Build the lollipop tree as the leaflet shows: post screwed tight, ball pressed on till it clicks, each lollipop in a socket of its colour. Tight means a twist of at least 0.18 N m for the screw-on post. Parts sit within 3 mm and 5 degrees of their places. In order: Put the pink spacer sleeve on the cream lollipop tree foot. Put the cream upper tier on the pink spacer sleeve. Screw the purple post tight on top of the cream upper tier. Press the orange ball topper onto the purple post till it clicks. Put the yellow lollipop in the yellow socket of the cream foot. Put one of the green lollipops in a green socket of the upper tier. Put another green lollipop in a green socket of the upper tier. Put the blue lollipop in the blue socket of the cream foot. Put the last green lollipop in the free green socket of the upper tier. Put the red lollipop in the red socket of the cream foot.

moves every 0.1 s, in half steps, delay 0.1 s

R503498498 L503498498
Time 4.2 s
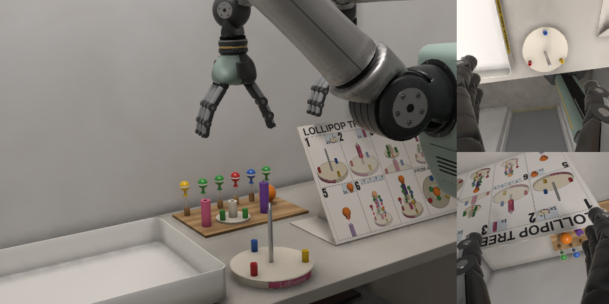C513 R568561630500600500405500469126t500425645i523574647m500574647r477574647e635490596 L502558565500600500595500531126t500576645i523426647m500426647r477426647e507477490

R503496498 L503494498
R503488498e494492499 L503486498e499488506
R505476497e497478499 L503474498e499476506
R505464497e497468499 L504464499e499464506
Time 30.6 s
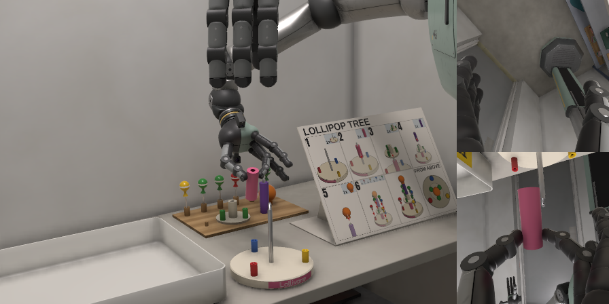C513 R511584569527552419595499532019t500480644i523578645m500517646r477577645e556501622 L506512408500600500515500599126t500576645i523426647m500426647r477426647e575431378

R522480474472480489500e440494450
R522482474474482489500t500507497m500490496e454492455
R525484474480486492500m500489496e470498471
R524496479489492494500t500508497e484508482
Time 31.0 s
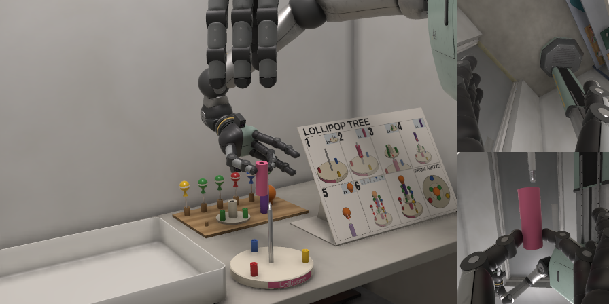C513 R515580563543532415589500545019t500480644i523578645m500517646r477577645e547499614 L506512408501600500515500599126t500576645i523426647m500426647r477426647e575432378

R515514490496496499500t500509497m500487495e489514486
R508518497m500486495e490514490
R504510499e494510492
hold
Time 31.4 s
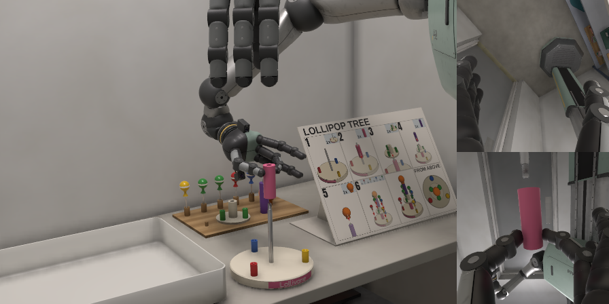C513 R518583561545528416588501548019t500480644i523578645m500517646r477577645e546502612 L506512408500600500515500599126t500576645i523426647m500426647r477426647e575432378

hold
hold
hold
hold
R500498500
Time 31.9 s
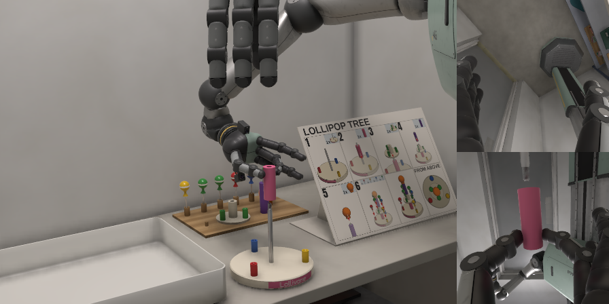C513 R518583561545529416588501547019t500480644i523578645m500517646r477577645e546502612 L506512408500600500515500599126t500576645i523426647m500426647r477426647e576431378

R499498499
hold
hold
hold
R504504499
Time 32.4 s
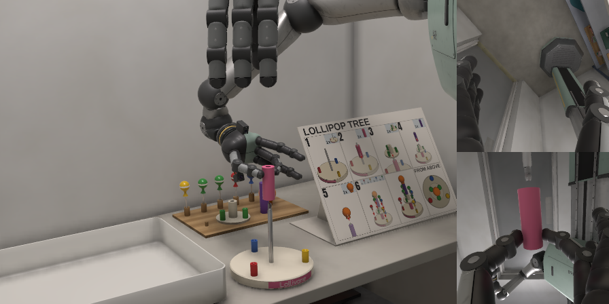C513 R517582561545529416588501547019t500480644i523578645m500517646r477577645e545502612 L506512408501600500515500599126t500576645i523426647m500426647r477426647e575431378

R504508499
R503512500
R503516500
R504516499
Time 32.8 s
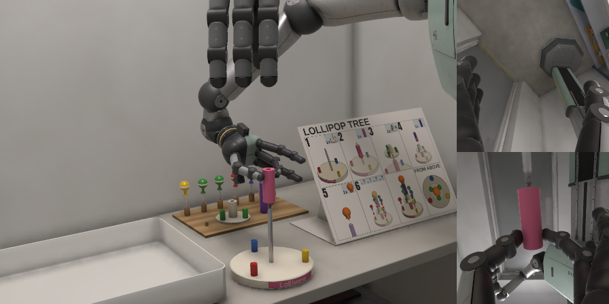C513 R517585561545529416588501548019t500480644i523578645m500517646r477577645e545504611 L506512408500600500515500599126t500576645i523426647m500426647r477426647e575431378

R503516500
R503516500
R504520499
R503528500
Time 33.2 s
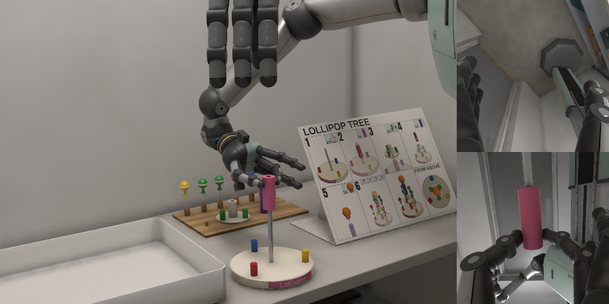C513 R517589561545528416588501548019t500480644i523578645m500517646r477577645e544507609 L506512408501600500515500599126t500576645i523426647m500426647r477426647e575431378

R503538500
R503546500
R503550500
R503550500
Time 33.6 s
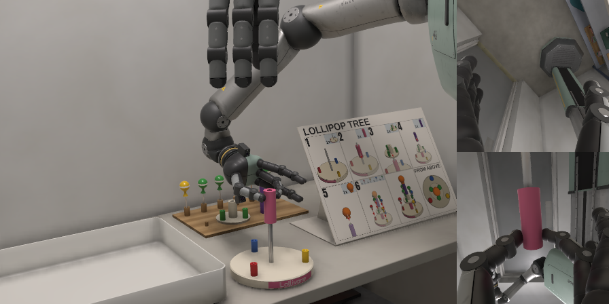C513 R517598561545528416588501548019t500480644i523578645m500517646r477577645e542514605 L506512408500600500515500599126t500576645i523426647m500426647r477426647e575431378

R503550500
R503550500
R504548501e495550462
R504544501
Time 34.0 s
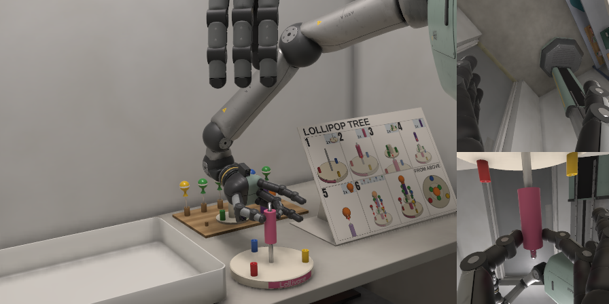C513 R518609561546528416588501548019t500480644i523578645m500517646r477577645e541524598 L506512408500600500515500599126t500576645i523426647m500426647r477426647e576431378

R503540500
R503530500t500511497m500486495
R503518500t500509497m500487496
R503508500
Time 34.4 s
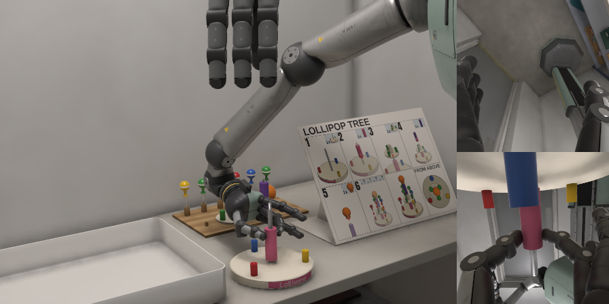C513 R517617561546528416588501548019t500480644i523578645m500517646r477577645e542532593 L506512408501600500515500599126t500576645i523426647m500426647r477426647e575431378

hold
Rt500508497m500488495
Rm500489496
Rt500506498m500492497
Rt500502499m500497499
R503498500500498500500t500499500m500500501
Rm500501500
